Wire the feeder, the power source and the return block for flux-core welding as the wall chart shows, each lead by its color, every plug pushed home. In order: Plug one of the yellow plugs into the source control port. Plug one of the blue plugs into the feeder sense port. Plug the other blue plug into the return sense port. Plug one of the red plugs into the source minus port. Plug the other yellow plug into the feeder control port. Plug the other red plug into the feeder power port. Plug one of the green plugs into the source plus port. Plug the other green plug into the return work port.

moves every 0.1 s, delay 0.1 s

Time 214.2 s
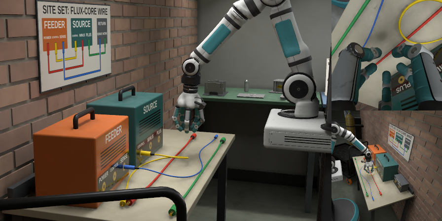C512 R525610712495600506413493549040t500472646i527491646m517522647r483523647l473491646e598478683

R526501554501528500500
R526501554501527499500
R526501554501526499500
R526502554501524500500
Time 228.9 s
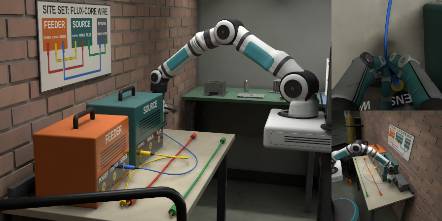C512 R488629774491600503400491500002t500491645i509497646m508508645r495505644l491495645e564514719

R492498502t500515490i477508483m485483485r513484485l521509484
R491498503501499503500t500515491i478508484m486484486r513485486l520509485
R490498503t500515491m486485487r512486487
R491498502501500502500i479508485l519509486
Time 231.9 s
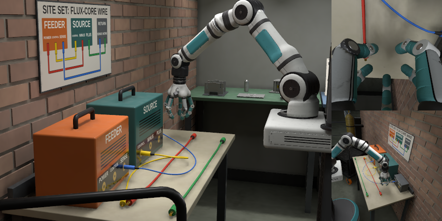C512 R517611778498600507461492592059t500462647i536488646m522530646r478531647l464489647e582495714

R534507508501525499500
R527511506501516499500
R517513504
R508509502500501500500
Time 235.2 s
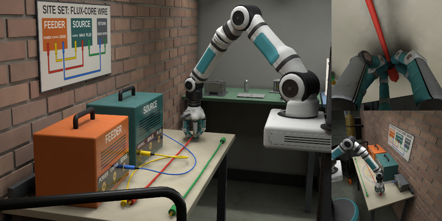C512 R535637778503600508497492600016t500490644i518500645m517516643r487506645l496499640e581500721

R501500499m477476478
hold
R501500500
hold
hold
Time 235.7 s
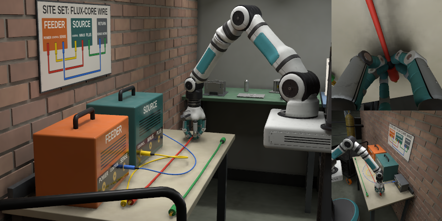C512 R535637778503600509497492600016t500490644i518500645m517516643r487506645l496499640e581500721

R501500499
hold
R501500500
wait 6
R501491499
R501479498
R500465495500497501500
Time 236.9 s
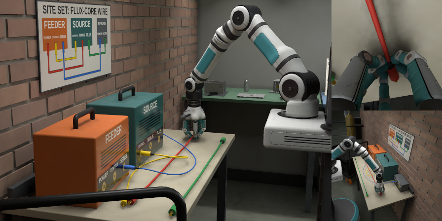C512 R535636778503600509497492600016t500490644i518500645m517516643r487506645l496499640e581500721

R499455490499493500500
R497452482499486500500
R495457475499478500500
R495467468499474500500
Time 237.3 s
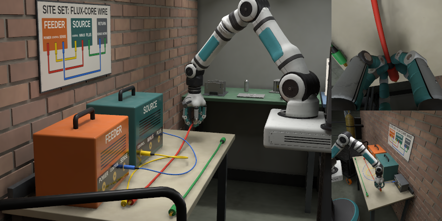C512 R534618774502600508486492599016t500490644i518500645m517516643r487506645l496499640e587491712

R495477464499473501500
R495485463499473501500
R495490464499473500500
R495493464499473500500
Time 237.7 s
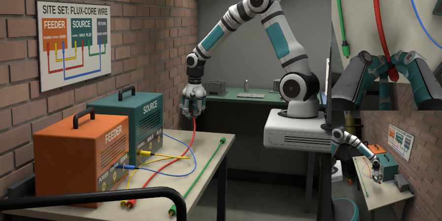C512 R532608759497600508448492585016t500490644i517500645m517516643r487506645l496499640e594483701

R496495464500472501500
R495496464500472501500
R494497464500473501500
R493498463500473501500
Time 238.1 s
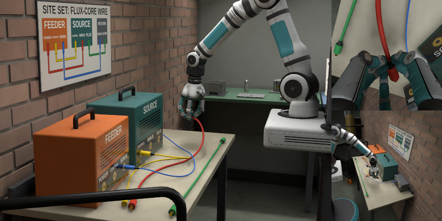C512 R529606744494600506418491557016t500490644i517500645m517516643r487506645l496499640e598480693

R492499462501473502500
R491502458501473502500
R489504455501474501500
R486508453501478501500
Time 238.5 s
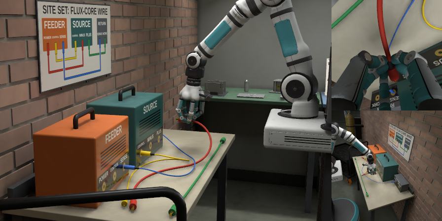C512 R525606726490599505402489519016t500490644i517500645m517516643r487506645l496499640e600478687

R483514454501483501500
R482523459500491501500
R480531467
R478536481
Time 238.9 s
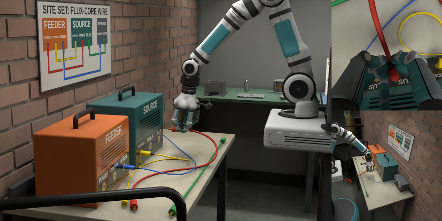C512 R518612707488599504401488493016t500490644i517500645m517516643r487506645l496499640e595479683

R477536494l525508477
R480525502500500501500
R485511505
R492502504
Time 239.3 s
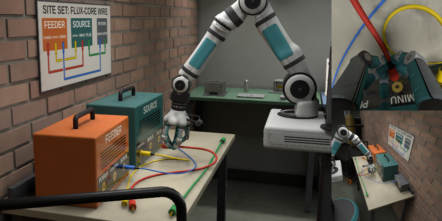C512 R508627702488599504401488493016t500490644i517500645m517516643r487506645l496499640e579486685

hold
hold
hold
hold
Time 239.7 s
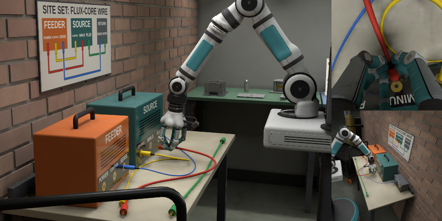C512 R506628703487599504401488493016t500490644i517500645m517516643r487506645l496499640e577487685

hold
R502499501
hold
hold
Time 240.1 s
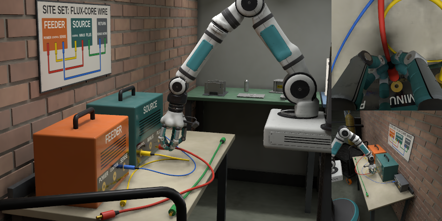C512 R506628703487599504401487493016t500490644i517500645m517516643r487506645l496499640e578487685

hold
hold
R500499501500500501500
R498499502500499502500
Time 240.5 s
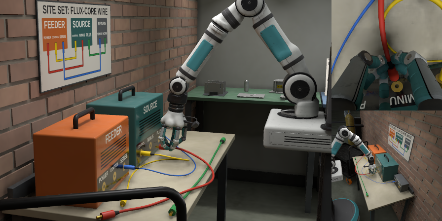C512 R506628703487599504401487493016t500490644i517500645m517516643r487506645l496499640e578487685

R496498503501499503500
R495498503501499503500
R496499503501498504500
R496499503
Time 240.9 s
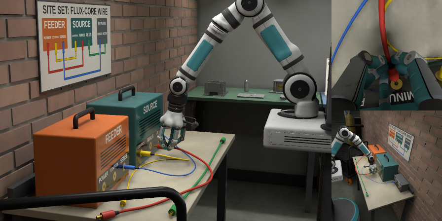C512 R504627704484599505402484492016t500490644i517500645m517516643r487506645l496499640e578487685

R496499503501499502500
R496500502
R497501502
R498500502
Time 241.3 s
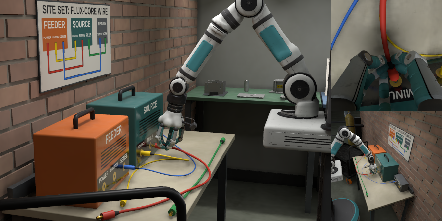C512 R502628705480598506402481490016t500490644i517500645m517516643r487506645l496499640e577488686

R499500502
R499500501
R498500501
R498499502
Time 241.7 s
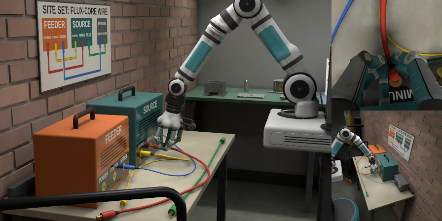C512 R501628705480598506402481490016t500489644i517500645m517516643r487506645l496498640e576488686

hold
R500499501
hold
hold
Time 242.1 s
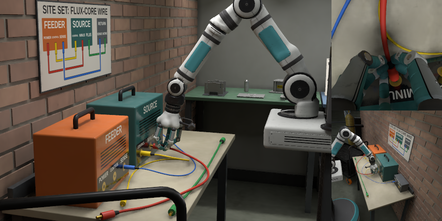C512 R500628705480598506402481490016t500489644i517500645m517516643r487506645l496498640e576489686

hold
R500497501500501501500
R500496501500501503500
R499495501501500503500
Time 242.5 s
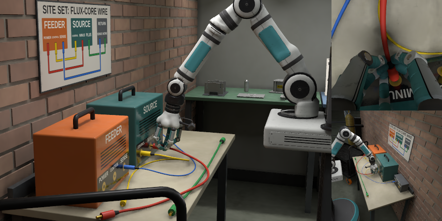C512 R500628705480598506402481490016t500489644i517500645m517516643r487506645l496498640e576489686

R498495501501500503500
R496496502
R493497503
R491497504
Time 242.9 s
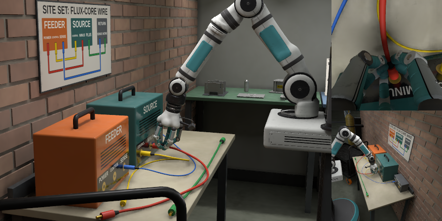C512 R499627706477597507403478490016t500489644i517500645m517516643r487506645l496498640e577488686

R491497504r527475469
R491496504l525509477
R491496503
R493497503
